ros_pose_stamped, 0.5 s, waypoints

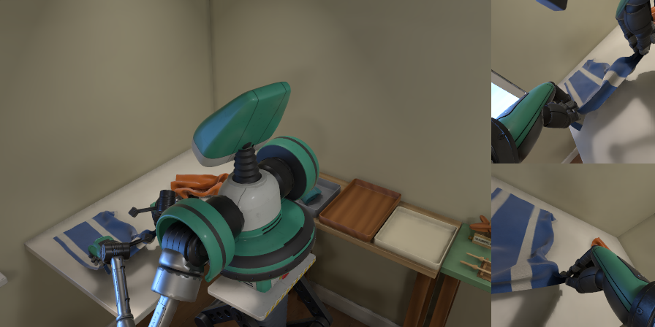R 430 -11 100, 8 -4 -100, 86 -50 9, 0, tips 14 37 126, 21 52 126, 3 49 127, -12 47 122, -28 49 110. L 430 200 101, 26 -8 -96, -92 28 -28, 0, tips 15 -40 125, 21 -53 126, 4 -51 126, -13 -47 121, -28 -49 109. Base. Camera -534 752 1072, 52 -68 -51, -80 -60 0
right_pose: {position: {x: 0.4297, y: -0.0108, z: 0.0999}, orientation: {x: 0.866, y: 0.498, z: 0.025, w: 0.039}}
right_gripper: {position: 0.0000}
right_thumb: {thumb_x: 0.0145, thumb_y: 0.0369, thumb_z: 0.1256}
right_index: {index_x: 0.0206, index_y: 0.0518, index_z: 0.1261}
right_middle: {middle_x: 0.0029, middle_y: 0.0493, middle_z: 0.1270}
right_ring: {ring_x: -0.0122, ring_y: 0.0470, ring_z: 0.1217}
right_little: {little_x: -0.0279, little_y: 0.0493, little_z: 0.1096}
left_pose: {position: {x: 0.4298, y: 0.1997, z: 0.1013}, orientation: {x: -0.591, y: 0.794, z: -0.114, w: 0.082}}
left_gripper: {position: 0.0000}
left_thumb: {thumb_x: 0.0154, thumb_y: -0.0399, thumb_z: 0.1254}
left_index: {index_x: 0.0209, index_y: -0.0533, index_z: 0.1263}
left_middle: {middle_x: 0.0040, middle_y: -0.0512, middle_z: 0.1261}
left_ring: {ring_x: -0.0127, ring_y: -0.0467, ring_z: 0.1212}
left_little: {little_x: -0.0280, little_y: -0.0493, little_z: 0.1094}
base: {forward: 0.0000, left: 0.0000, turn_left: 0.000}

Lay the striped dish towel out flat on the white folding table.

right_pose: {position: {x: 0.3727, y: -0.0101, z: 0.0449}, orientation: {x: 0.880, y: 0.475, z: 0.006, w: 0.010}}
right_thumb: {thumb_x: 0.0160, thumb_y: 0.0543, thumb_z: 0.1194}
right_index: {index_x: 0.0199, index_y: 0.0419, index_z: 0.1227}
right_middle: {middle_x: 0.0047, middle_y: 0.0434, middle_z: 0.1236}
right_ring: {ring_x: -0.0122, ring_y: 0.0475, ring_z: 0.1217}
right_little: {little_x: -0.0279, little_y: 0.0501, little_z: 0.1095}
left_pose: {position: {x: 0.3728, y: 0.2004, z: 0.0463}, orientation: {x: -0.604, y: 0.792, z: -0.068, w: 0.047}}
left_thumb: {thumb_x: 0.0167, thumb_y: -0.0558, thumb_z: 0.1198}
left_index: {index_x: 0.0207, index_y: -0.0439, index_z: 0.1231}
left_middle: {middle_x: 0.0044, middle_y: -0.0458, middle_z: 0.1234}
left_ring: {ring_x: -0.0127, ring_y: -0.0475, ring_z: 0.1211}
left_little: {little_x: -0.0279, little_y: -0.0493, little_z: 0.1094}
base: {forward: 0.0000, left: 0.0002, turn_left: 0.000}
